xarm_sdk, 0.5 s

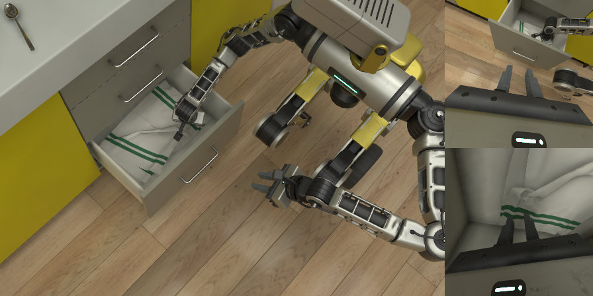R 272 -402 206, -26 -16 -95, 54 -84 -1, 22. L 398 -12 560, 14 -70 -70, -98 -20 0, 28. Camera 829 137 1765, -33 -22 -92, -68 73 6
right.set_servo_cartesian([271.6, -401.7, 206.2, -179.4, 17.9, 32.6])
right.set_gripper_position(172)
left.set_servo_cartesian([398.5, -12.1, 560.1, -180.0, -45.4, -78.5])
left.set_gripper_position(215)

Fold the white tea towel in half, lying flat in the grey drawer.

right.set_servo_cartesian([247.0, -403.7, 205.1, -179.8, 27.7, 14.5])
left.set_servo_cartesian([398.5, -12.0, 560.1, -180.0, -45.5, -78.5])
